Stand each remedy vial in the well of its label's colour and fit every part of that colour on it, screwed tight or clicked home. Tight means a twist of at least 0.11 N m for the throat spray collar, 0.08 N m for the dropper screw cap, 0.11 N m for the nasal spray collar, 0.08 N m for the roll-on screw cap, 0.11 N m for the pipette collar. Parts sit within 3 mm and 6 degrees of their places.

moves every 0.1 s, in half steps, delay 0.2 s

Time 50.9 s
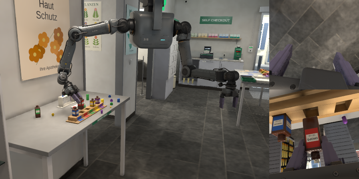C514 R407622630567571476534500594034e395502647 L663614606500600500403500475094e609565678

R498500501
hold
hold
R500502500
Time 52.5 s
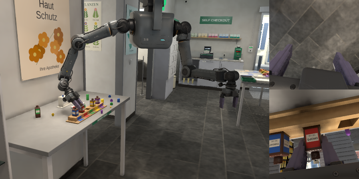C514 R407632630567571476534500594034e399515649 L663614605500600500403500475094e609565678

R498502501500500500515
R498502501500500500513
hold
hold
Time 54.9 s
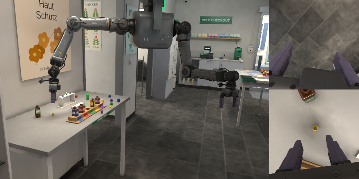C514 R354620626488599497473500596052e393483648 L663614605500600500403500475094e609565678

R419504485487480530500
R445510490493488517500
R473514494496496507500
R490510497
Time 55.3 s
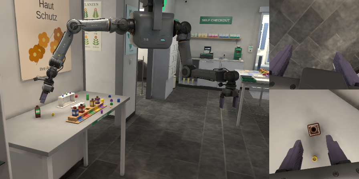C514 R335620622465592483455499589052e394489647 L663614605500600500403500475094e609565678

hold
hold
R500502500
hold
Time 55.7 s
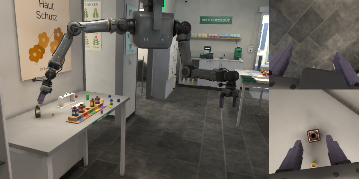C514 R333621622464591482455500589052e394491646 L663614605500600500403500475094e609565678

R500502500
R498510499
R493520496500498500500
R488536492
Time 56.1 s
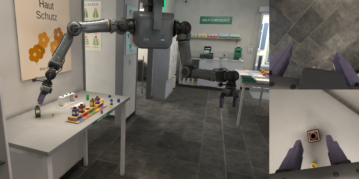C514 R333622622464591482455500589052e394491646 L663614605500600500403500475094e609565678

R482546489
R484548489
R486538492
R489524495
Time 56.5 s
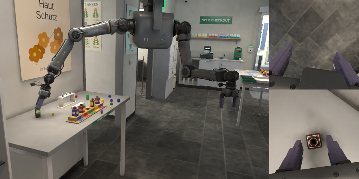C514 R330630620464592482454500589052e396501645 L663614605500600500403500475094e609565678

R495512496499498502500
R499506498
hold
hold
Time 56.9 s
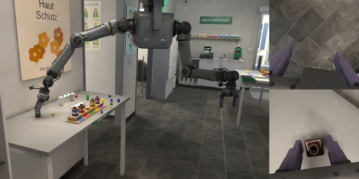C514 R329635619464591481454500589052e399511645 L663614605500600500403500475094e609565678

R500498500500500500460
R500498500500500500460
R500500500500500500460
hold
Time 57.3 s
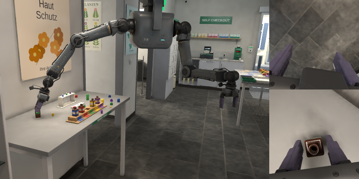C514 R329635619464591481454500589052e399511645 L663614605500600500403500475094e609565678

R500500500
R500500500500500500460
R500500500500500500490
R500500500500500500490
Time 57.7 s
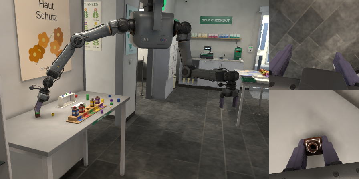C514 R329635619464591481454500589034e399511645 L663614605500600500403500475094e609565678

R500500500500500500490
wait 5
R504490501
R513482504
R532474511500496500500
R557470520500492500500
R578472527500484500500
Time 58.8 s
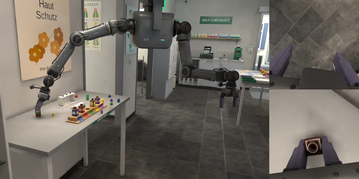C514 R331633620464591481453500588034e396504645 L663614605500600500403500475094e609565678

R592478529501476498500
R599484533501472498500
R598488535500470500500
R599492533500470500500
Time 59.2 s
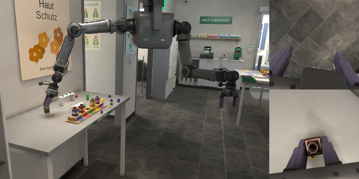C514 R346627625466591477444499583034e394492647 L663614605500600500403500475094e609565678

R599492533501470498500
R597492532501470498500
R596492534500470500500
R599492533498470499500
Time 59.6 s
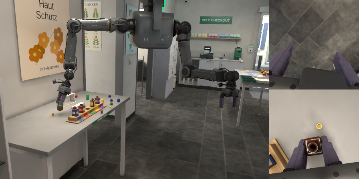C514 R368625632472591470426499568034e393485648 L663614605500600500403500475094e609565678

R599492533498470499500
R599492533500472500500
R597494532501474498500
R587498529501480498500
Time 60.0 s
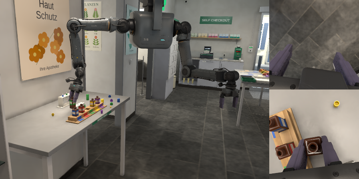C514 R393623640480591464412499547034e393486648 L663614605500600500403500475094e609565678

R573502527500488500500
R549508518500494500500
R526512510
R510508503
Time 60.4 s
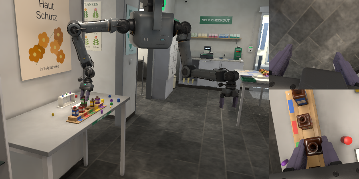C514 R410623647485591462406499535034e393493649 L663614605500600500403500475094e609565678

hold
hold
hold
R500500500498500499500
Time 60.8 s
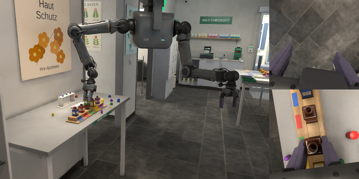C514 R413624647486591462406499535034e393495649 L663614605500600500403500475094e609565678

R500502500496500501500
R501506498488500505500
R501510498481500507500
R500518500484500506500
R501522498488500505500
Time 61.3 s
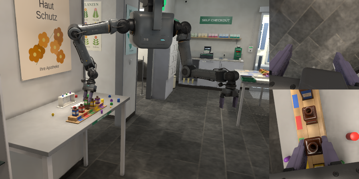C514 R413625647484589456406500534034e394501650 L663614605500600500403500475094e609565678

R501526498
R501534498
R501542496
R500542494
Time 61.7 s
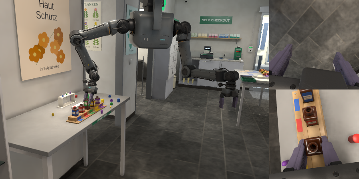C514 R413627647482584449406500534034e396508652 L663614606500600500403500475094e609565678

R500538494504500499490
R504500499500500500490 L504498499
R503500497502500501490
hold
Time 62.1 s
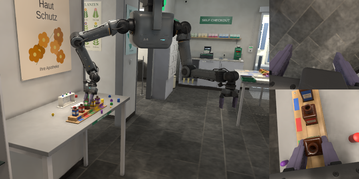C514 R413628648481583447406501535033e397511653 L663615606500600500403500475094e609565678

hold
hold
hold
hold
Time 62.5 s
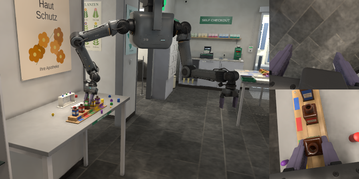C514 R413628648481583448406500535034e396510653 L663614606500600500403500475094e609565678

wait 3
R501496498
R501492498502500499500
R500490500509500496500
R500492500514500494500
R498494501515500492500
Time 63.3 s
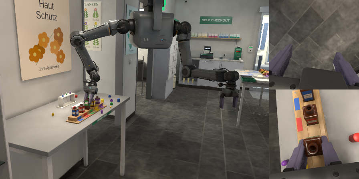C514 R413628647481584450406500535034e396509652 L663614606500600500403500475094e609565678

R498496501516498494500
R499496502516498496500
R500496500512500495500
R500496500
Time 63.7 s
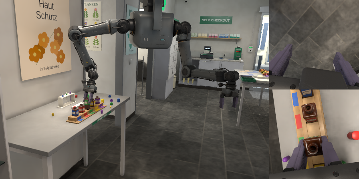C514 R413626648485590460406500534034e394500650 L663614605500600500403500475094e609565678

R498498499502500499500
R500500500
hold
hold
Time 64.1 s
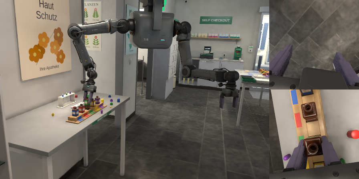C514 R413626647487592464406501534034e394495649 L663614605500600500403500475094e609565678

R500500500
R501502498
R501506498
R500510500
R500510500
R502510501
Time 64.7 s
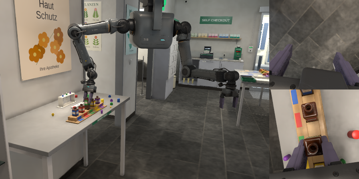C514 R413627647487592464406501534034e394496649 L663614605500600500403500475094e609565678

R502510499
R500512500
R500512500
R500510500
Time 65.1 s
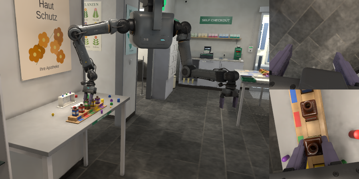C514 R413629647487592464406501534034e394498649 L663614605500600500403500475094e609565678

R500510500
R500510500
R500510500
R500510500
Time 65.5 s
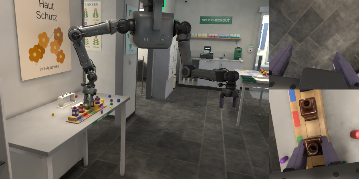C514 R413632647487592464406501534034e395501649 L663614605500600500403500475094e609565678

R500510500
R500510500
hold
R500500500
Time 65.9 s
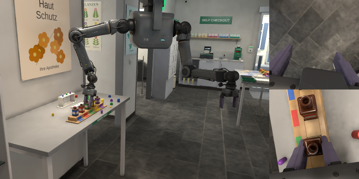C514 R413634647487592464406501534034e395502649 L663614605500600500403500475094e609565678

hold
hold
hold
hold
hold
R500500500500500500515
R500500500500500500513
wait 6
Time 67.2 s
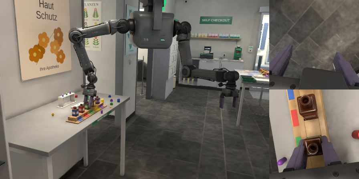C514 R413634647487592464406501534034e395503649 L663614605500600500403500475094e609565678

hold
hold
R500498500
R500490500
R500480500
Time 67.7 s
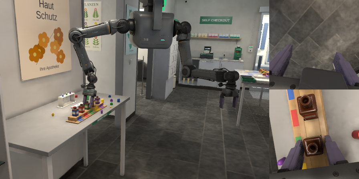C514 R413634647487592464406501534047e395502649 L663614605500600500403500475094e609565678

R500464500
R500448500
R500442500
R500446500
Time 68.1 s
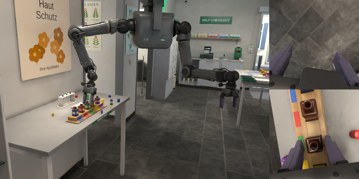C514 R413628647487592464406500534047e394498649 L663614605500600500403500475094e609565678

R500462500
R500476500
hold
hold
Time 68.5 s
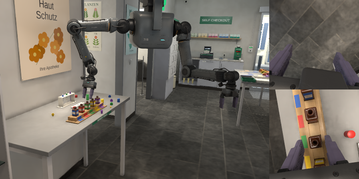C514 R413618647487592464406500534047e393488649 L663615605500600500403500475094e609565678

hold
B500500496
B499500486
B499500471
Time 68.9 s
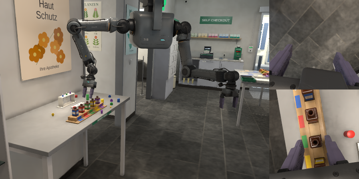C514 R413617648487592464406501535047e393487649 L663614605500600500403500476094e609565678

B498500458
B497499447
B497499438
B497500431
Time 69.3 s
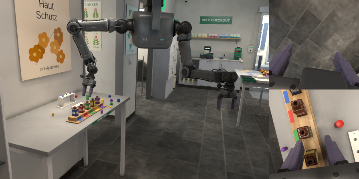C514 R409617660484592465410501544047e390487661 L654614593500600500401500485094e608565672

B497500428
B497500428
B497500431
B497499437
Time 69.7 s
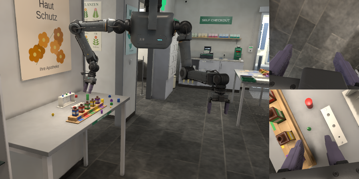C514 R405617689477592469421501562047e386487692 L630614571500600500400500506094e602565659

B497499445
B498500456
B498500469
B499500483
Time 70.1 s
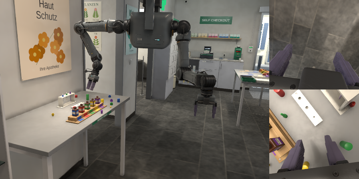C514 R406617716471592474435501576047e389487727 L603615556500600500404500526094e592565646

hold
hold
hold
hold
